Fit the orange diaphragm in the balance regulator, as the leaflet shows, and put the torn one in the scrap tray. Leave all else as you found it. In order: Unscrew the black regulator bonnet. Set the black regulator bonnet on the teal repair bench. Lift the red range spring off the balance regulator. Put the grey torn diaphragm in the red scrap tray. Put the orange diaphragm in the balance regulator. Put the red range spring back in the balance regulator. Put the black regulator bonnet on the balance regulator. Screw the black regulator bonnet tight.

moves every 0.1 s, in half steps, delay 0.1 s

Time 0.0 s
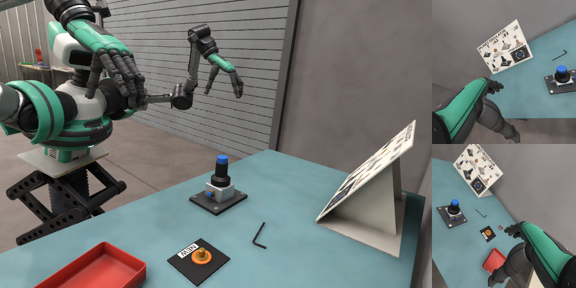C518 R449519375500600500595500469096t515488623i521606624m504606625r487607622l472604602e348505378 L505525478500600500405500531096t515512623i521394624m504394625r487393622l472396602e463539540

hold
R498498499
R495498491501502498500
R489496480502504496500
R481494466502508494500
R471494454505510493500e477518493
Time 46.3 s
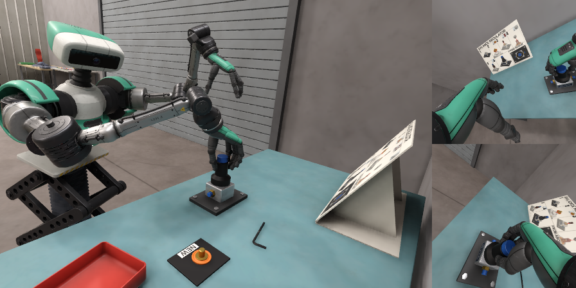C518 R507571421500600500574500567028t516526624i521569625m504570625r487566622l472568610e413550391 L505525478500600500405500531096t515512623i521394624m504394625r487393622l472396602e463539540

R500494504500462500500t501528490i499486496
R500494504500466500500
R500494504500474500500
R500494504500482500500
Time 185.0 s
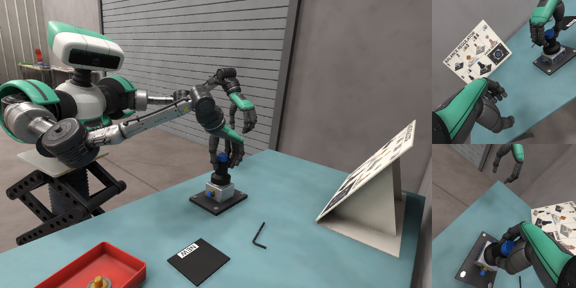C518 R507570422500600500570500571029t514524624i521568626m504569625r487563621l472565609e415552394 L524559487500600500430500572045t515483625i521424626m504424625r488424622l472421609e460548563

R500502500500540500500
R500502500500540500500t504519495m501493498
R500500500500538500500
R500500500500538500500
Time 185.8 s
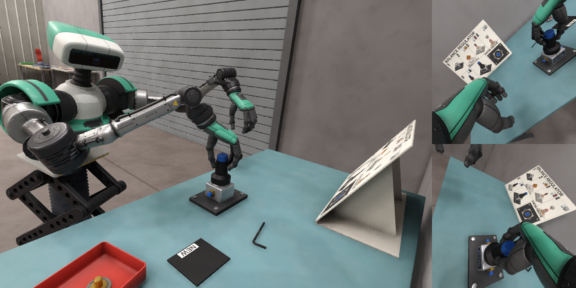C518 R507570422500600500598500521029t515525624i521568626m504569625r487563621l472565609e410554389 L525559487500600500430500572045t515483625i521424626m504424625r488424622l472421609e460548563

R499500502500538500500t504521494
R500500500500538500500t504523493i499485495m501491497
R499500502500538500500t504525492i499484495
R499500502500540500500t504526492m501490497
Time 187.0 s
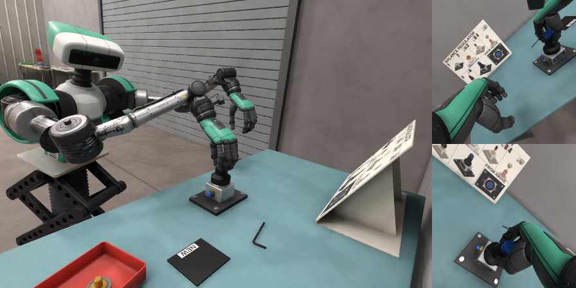C518 R508570422500600500579500438029t516525624i522568626m504569625r487563621l472565609e417550397 L525559487500600500430500572045t515483625i521424626m504424625r488424622l472421609e460548563

R501500503500538500500t503517496
R499500502500538500500t503521494i499486496
R499500502500538500500t504523493i499485495m501491497
R501500503499538502500t503523493e514478534
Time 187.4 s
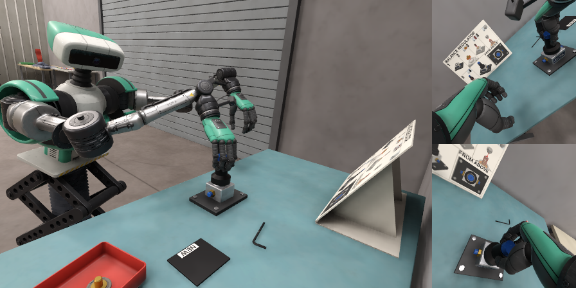C518 R508570421500600500558500418029t515525624i521568625m504569625r487563621l472565609e421548404 L525559487500600500430500572045t515483625i521424626m504424625r488424622l472421609e460548563

R501500503499536502500
R501500503500530500500t503525492i500483495e512480529
R499500502500522500500t503526491m501490497
Rt504527491i499482495
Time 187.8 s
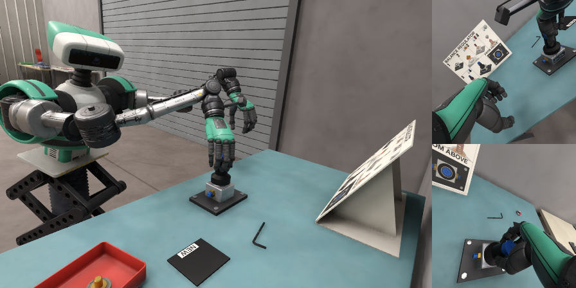C518 R508570421500600500532500405028t515525624i521568625m504569625r487563621l472565609e424544410 L525559487500600500430500572045t515483625i521424626m504424625r488424622l472421609e460548563

hold
R499500502500500500500t504525492
Rt504524493i499483495
Rt502517496i499488497m500492498
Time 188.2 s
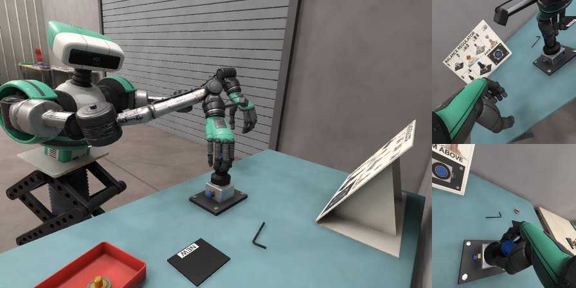C518 R508570421500600500530500405028t515526624i521569625m504570625r487563621l472565609e425543412 L525559487500600500430500572045t515483625i521424626m504424625r488424622l472421609e460548563

R500500500t501506499i500496499m500497499
Rt500499500i500501500m500501500r500501500l500501500
Rr500502500l500502500
Rt500499500i500502500m500502500r500503500l500503500
Rt500498500i500502500m500502500r500503500l500503500
Rt500494500i500505500m501506500r500507500l500507500
Rt500491500i500508500m501508500r500512500l500513500
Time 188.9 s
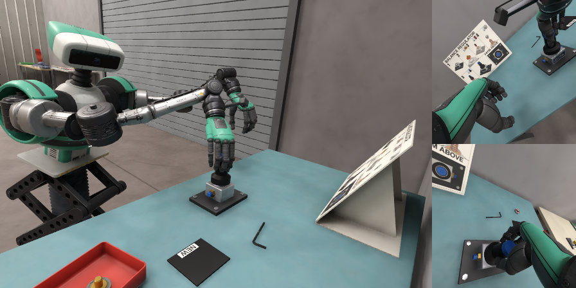C518 R508570422500600500530500405035t515523624i521572626m504573625r487566621l472568609e425543412 L525559487500600500430500572045t515483625i521424626m504424625r488424622l472421609e460548563

Rt500493500i500506500m500506500r500511500
Ri500503500m500502500
Rt500499500
Rm500499500r500501500
hold
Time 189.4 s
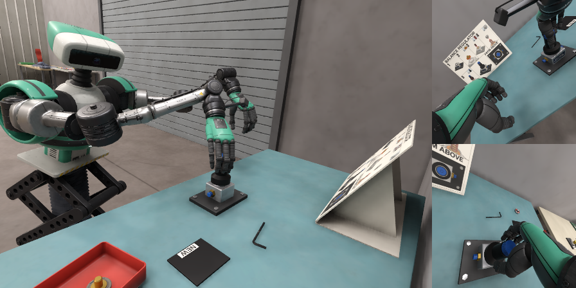C518 R508570422500600500530500405049t515515624i521579626m504579626r487578621l472580609e425543412 L525559487500600500430500572045t515483625i521424626m504424625r488424622l472421609e460548563

R498498499500494500500
R497498501500484500500
R499500502500474500500
R499500502500466500500
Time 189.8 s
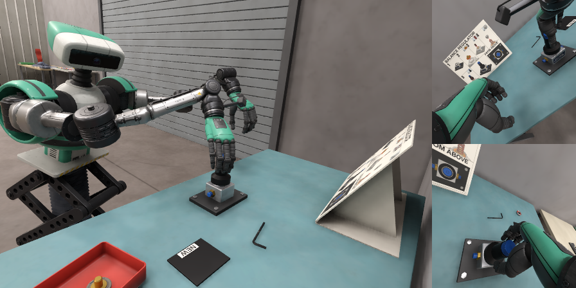C518 R508570422500600500538500407049t515515624i521579626m504579625r487579621l472581609e424544410 L525559487500600500430500572045t515483625i521424626m504424625r488424622l472421609e460548563

R498498499500464500500
R498498499500464500500
R499500502500464500500
R499500502502464501500
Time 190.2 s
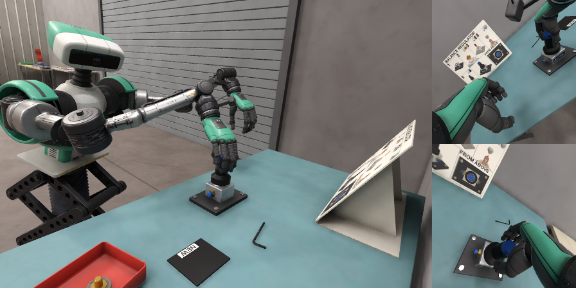C518 R508570422500600499561500421049t515515624i521579626m504579625r487579621l472581609e421546403 L525559487500600500430500572045t515483625i521424626m504424625r488424622l472421609e460548563

R497498501502464501500
R498500499501464498500
R498500499501464498500e478502469
R498498499500464500500
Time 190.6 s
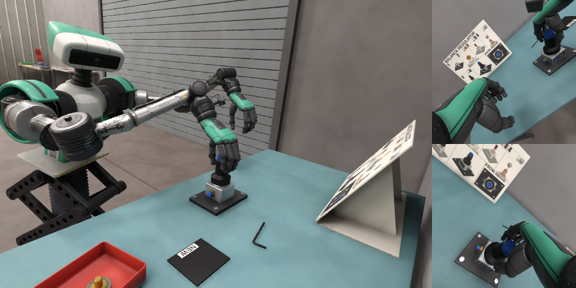C518 R508570422500600500580500440049t515515624i521579626m504579625r487579621l472581609e417548397 L525559487500600500430500572045t515483625i521424626m504424625r488424622l472421609e460548563

R498496499500462500500
R499500502502462501500
R500500500500464500500
R498500499500464500500
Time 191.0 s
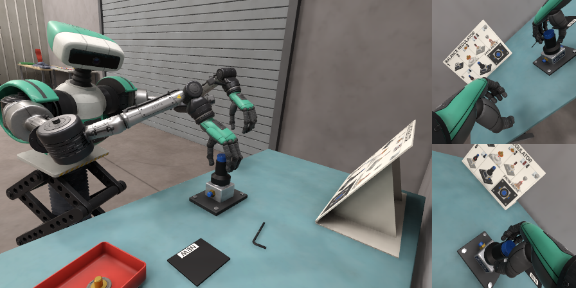C518 R507570422500600500594500465049t515515624i521579626m504579625r487579621l472581609e413549392 L525559487500600500430500572045t515483625i521424626m504424625r488424622l472421609e460548563

R498498499501464498500
R497498501503464499500
R498500499502464501500
R498500499500464500500
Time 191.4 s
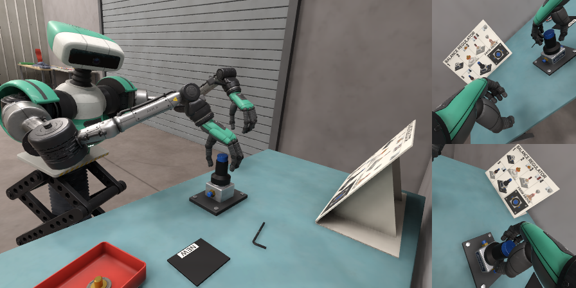C518 R507570422500600500600500492049t515515624i521579626m504579625r487579621l472581609e411551389 L525559487500600500430500572045t515483625i521424626m504424625r488424622l472421609e460548563

R498500499500464500500
R498498499500464500500
R498500499500464500500
R499500502500464500500
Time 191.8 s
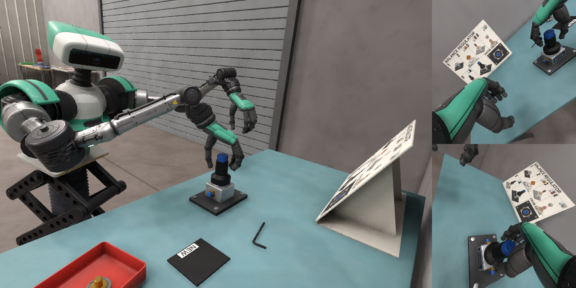C518 R507570422500600500598500519049t515515624i521579626m504579625r487579621l472581609e410552388 L525559487500600500430500572045t515483625i521424626m504424625r488424622l472421609e460548563

R500500500500464500500
R498498499500464500500
R498500499500464500500e507494505
R498500499502464501500
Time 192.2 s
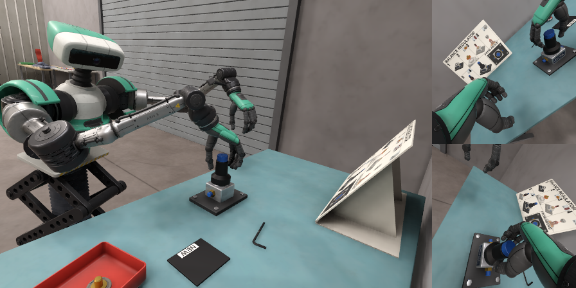C518 R507570422500600499589500545049t515515624i521579626m504579625r487579621l472581609e411552389 L525559487500600500430500572045t515483625i521424626m504424625r488424622l472421609e460548563

R498498499502464501500
R500498500501464498500
R499498502500464500500
R498498499500464500500
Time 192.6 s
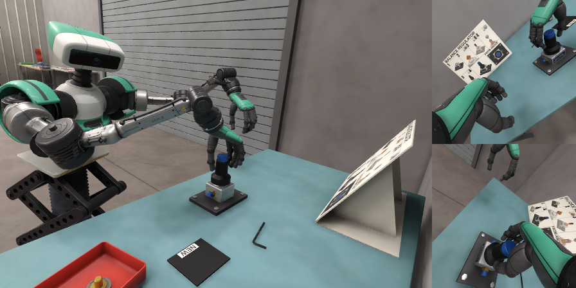C518 R507570422500600500573500568049t515515624i521579626m504579625r487579621l472581609e413551392 L525559487500600500430500572045t515483625i521424626m504424625r488424622l472421609e460549563

R498498499500464500500
R498500499500464500500
R500500500500470500500
R500498500498480499500
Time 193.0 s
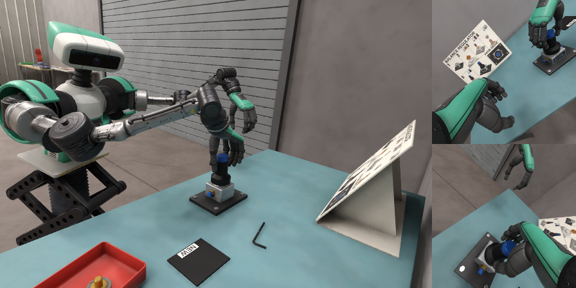C518 R506570422500600500555500584049t515515624i521579626m504579625r487579621l472581609e417549397 L525559487500600500430500572045t515483625i521424626m504424625r488424622l472421609e460549563

R500498500498490499500
hold
hold
R498500499t500503500i500497500m500497500r500497500l501498500
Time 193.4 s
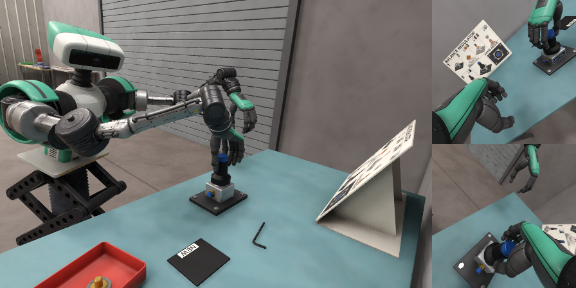C518 R507570422500600500547500588049t515515624i521579626m504579625r487579621l472581609e419547400 L525559487500600500430500572045t515483625i521424626m504424625r488424622l472421609e460549563

Rt500509500i500491500m500491500r500492500l501492500
Rt500506500i500494500m500494500r500494500l500494500
Rt501511498i500494499m500497499r500494500l500494500
Rt500501500i500497500m500498500r500499500l500499500
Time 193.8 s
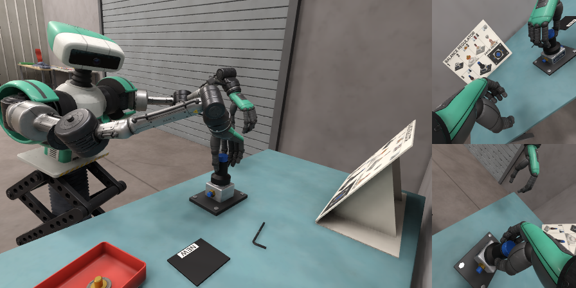C518 R506570421500600500547500588035t515521624i521572626m504572625r487572621l472574609e419547400 L525559487500600500430500572045t515483625i521424626m504424625r488424622l472421609e460549563

Ri500495500m500495500r500495500l500495500
Rt500497500i500501500
Rt500507499i500496499m500499499r500495500l500495500
Rt502523494i499489497m500496498
